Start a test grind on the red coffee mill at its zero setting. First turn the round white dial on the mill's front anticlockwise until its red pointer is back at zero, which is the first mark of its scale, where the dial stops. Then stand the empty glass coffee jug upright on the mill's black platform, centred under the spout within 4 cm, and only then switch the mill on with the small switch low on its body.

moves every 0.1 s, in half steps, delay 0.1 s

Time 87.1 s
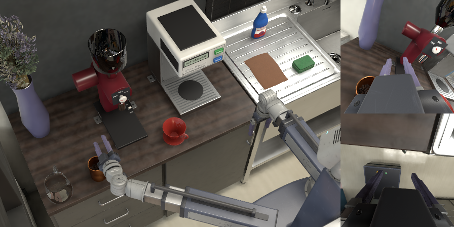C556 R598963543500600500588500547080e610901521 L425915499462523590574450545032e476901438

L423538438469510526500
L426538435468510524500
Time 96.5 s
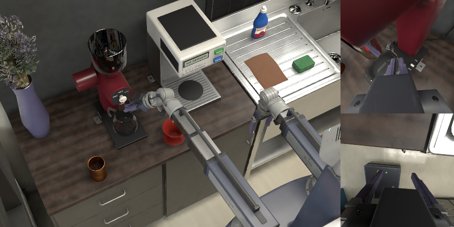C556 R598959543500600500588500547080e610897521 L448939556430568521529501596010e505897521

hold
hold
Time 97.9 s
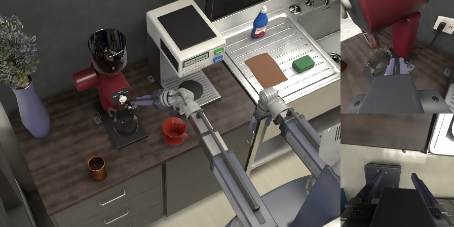C556 R598959543500600500588500547080e610897521 L465929560419552526526491596004e525897520

L533552503503490467500
L520558497500490464500
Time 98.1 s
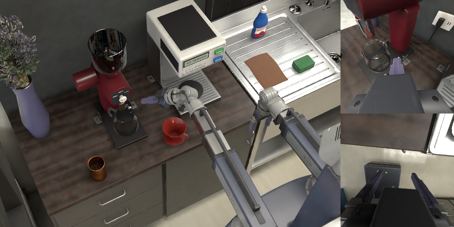C556 R598959543500600500588500547080e610897521 L468933561422558525522488597000e526897521

L509558495498490463500
L504554494496490463500
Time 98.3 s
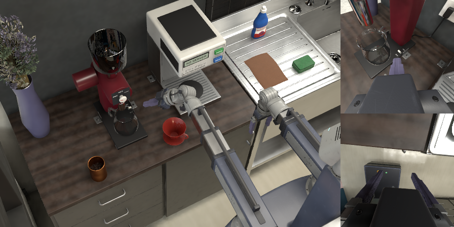C556 R598959543500600500588500547080e610897521 L470939560430568522517486598000e525897523

L499550496494490464500
L496546499494488464500
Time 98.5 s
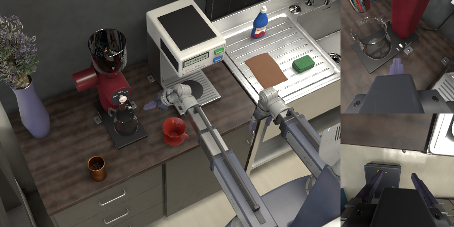C556 R598959543500600500588500547080e610897521 L470946560441578517510486598000e518897526

L491542503492486465500
L484536503491484467500
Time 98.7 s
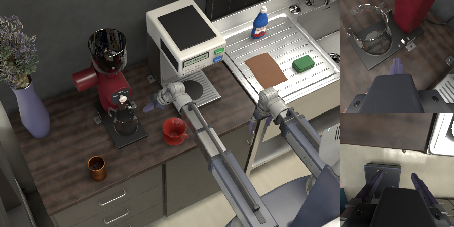C556 R598959543500600500588500547080e610897521 L469950560450586513504487599000e512897530

L479528507488484472500
L472522510487482475500
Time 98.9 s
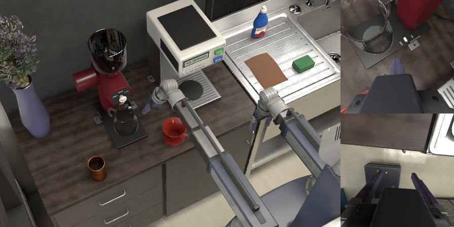C556 R598959543500600500588500547080e610897521 L467954561459591507497491600000e505897534

L467514514487482481500
L460508514489484487500
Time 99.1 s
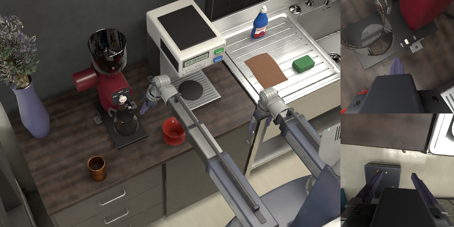C556 R598959543500600500588500547080e610897521 L463956562465594500490496599000e498897541

L458502513494490494500
L453498512
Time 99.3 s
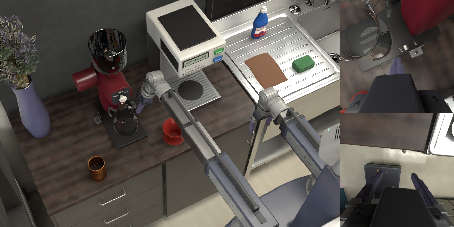C556 R598959543500600500588500547080e610897521 L459956564468595496485500599000e492897545

L460498514
L470498517
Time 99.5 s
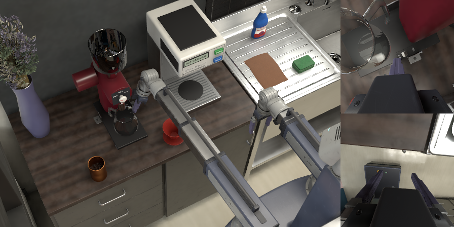C556 R598959543500600500588500547080e610897521 L454956565468595495485500599000e488897546

L483498519
L489498517
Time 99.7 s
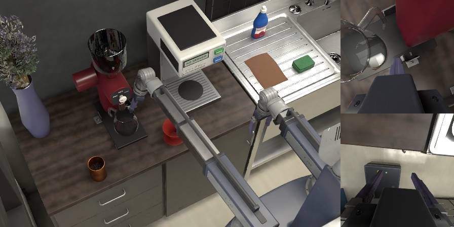C556 R598959543500600500588500547080e610897521 L452956567468595496485500599000e486897548

L493498511
hold
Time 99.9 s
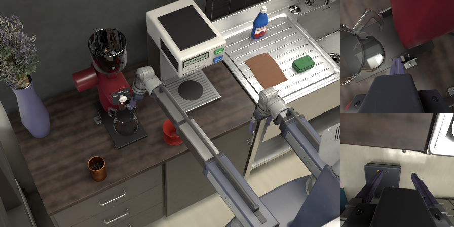C556 R598959543500600500588500547080e610897521 L452956568468595496485500599000e485897550

hold
hold
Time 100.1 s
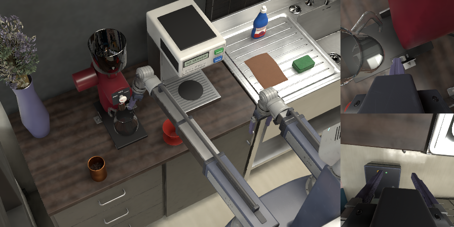C556 R598959543500600500588500547080e610897521 L451956568468595496485500599000e485897550

hold
hold
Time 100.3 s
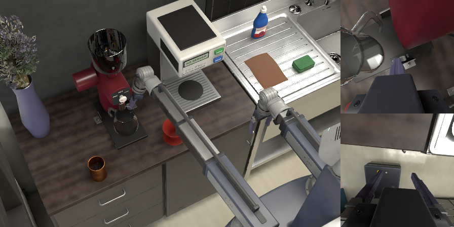C556 R598959543500600500588500547080e610897521 L451956568468595496485500599000e485897550

L503498501
hold
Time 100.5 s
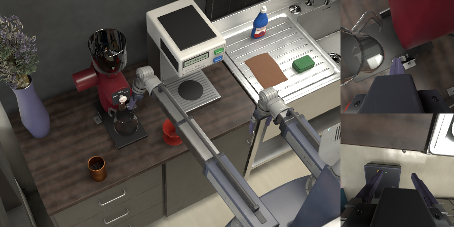C556 R598959543500600500588500547080e610897521 L452956568468595496485500599000e485897550

hold
hold
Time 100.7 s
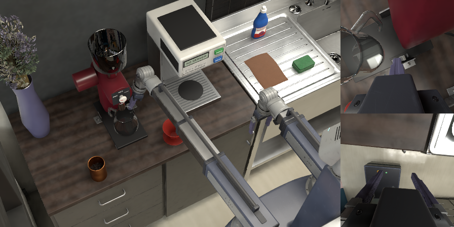C556 R598959543500600500588500547080e610897521 L452956568468595496485500599000e485897550

L510498486
L522498473
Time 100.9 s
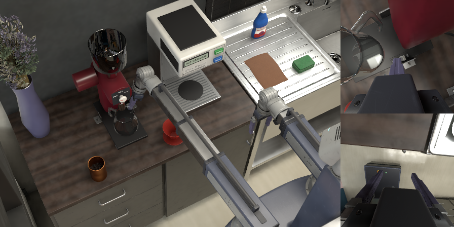C556 R598959543500600500588500547080e610897521 L452956568468595496485500599000e486897549

L543494472504502505500
L560490479510506509500
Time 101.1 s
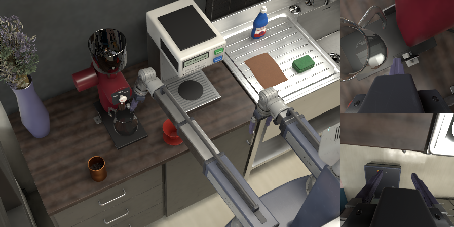C556 R598959543500600500588500547080e610897521 L456956565467594497486499599000e490897545

L570482476515508518500
L567472466518508528540
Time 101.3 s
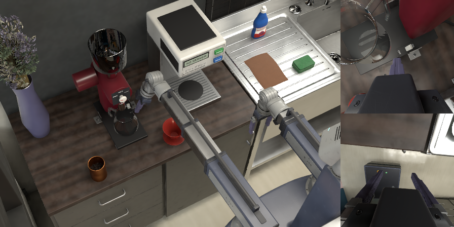C556 R598959543500600500588500547080e610897521 L463955563462592502489493599000e500897539

L548464439512506534540
L527460414502500535540
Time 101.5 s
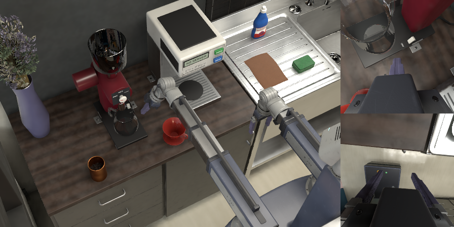C556 R598959543500600500588500547080e610897521 L468952559454588507492487599000e506897535

L507460398490494533540
L498460403481488530540
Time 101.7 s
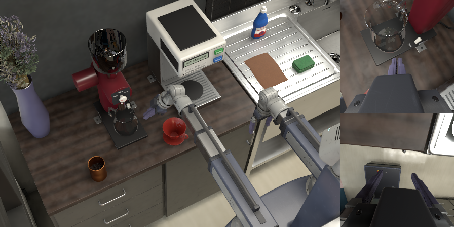C556 R598959543500600500588500547080e610897521 L470947547441581505492488599012e518897521

L504462420478486527540
L516462442481488524540
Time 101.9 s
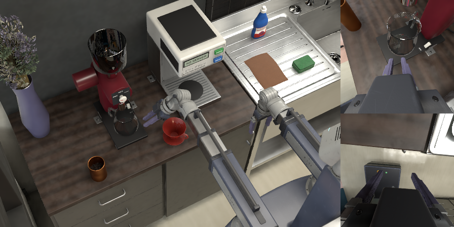C556 R598959543500600500588500547080e610897521 L470944539435576498489494599025e520897519

L530466466488492519538
L537472485493496515500
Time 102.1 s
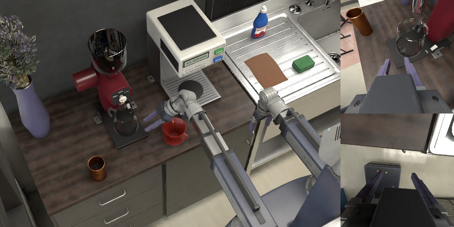C556 R598959543500600500588500547080e610897521 L473940534428569490485499599048e528897517

L527482497497500510500
hold
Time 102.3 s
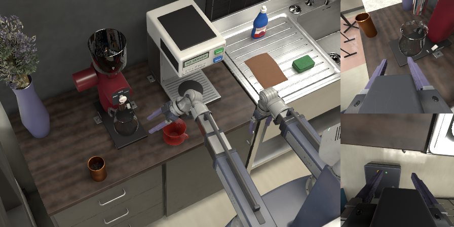C556 R598959543500600500588500547080e610897521 L476938533426566489485500599066e532897517

hold
hold
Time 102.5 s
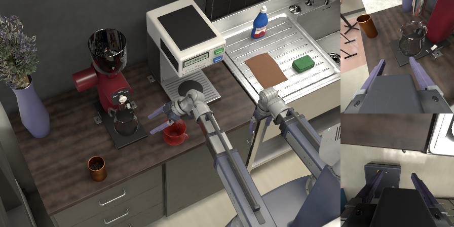C556 R598959543500600500588500547080e610897521 L476938533425566489486500599068e532897517

hold
hold
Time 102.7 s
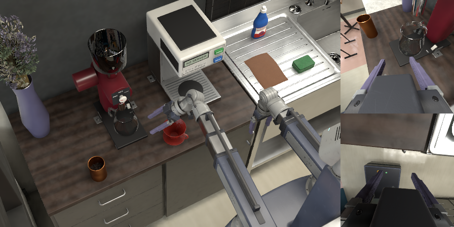C556 R598959543500600500588500547080e610897521 L476938533425566489486500599068e532897517

hold
hold
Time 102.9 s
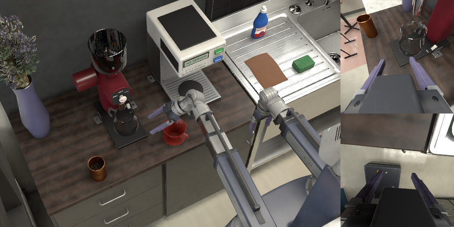C556 R598959543500600500588500547080e610897521 L476938533425566489486500599068e532897517

hold
hold
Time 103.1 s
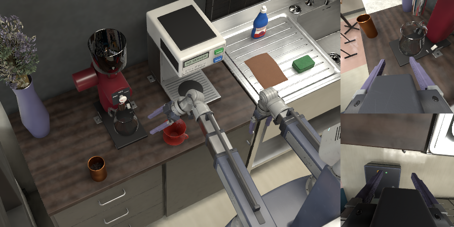C556 R598959543500600500588500547080e610897521 L476938533425566489486500599068e532897517

hold
hold
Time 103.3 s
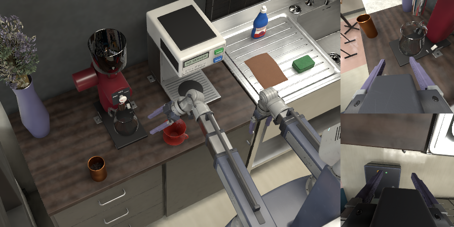C556 R598959543500600500588500547080e610897521 L476938533425566489486500599068e532897517

hold
hold
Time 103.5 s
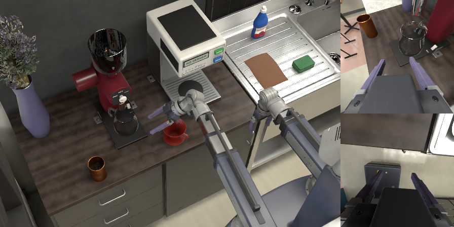C556 R598959543500600500588500547080e610897521 L476938533425566489486500599068e532897517

hold
hold
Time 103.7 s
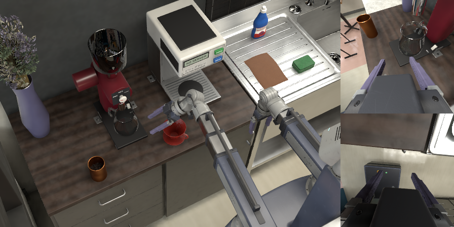C556 R598959543500600500588500547080e610897521 L476938533425566489486500599068e532897517

hold
hold
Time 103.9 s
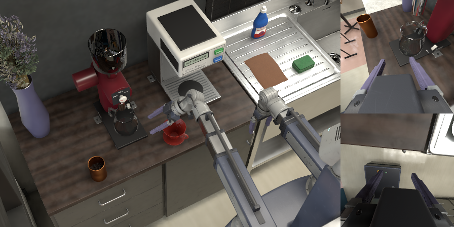C556 R598959543500600500588500547080e610897521 L476938533425566489486500599068e532897517

hold
hold
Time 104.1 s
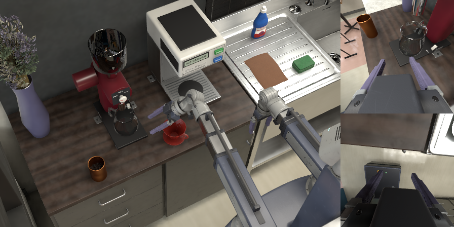C556 R598959543500600500588500547080e610897521 L476938533425566489486500599068e532897517

done
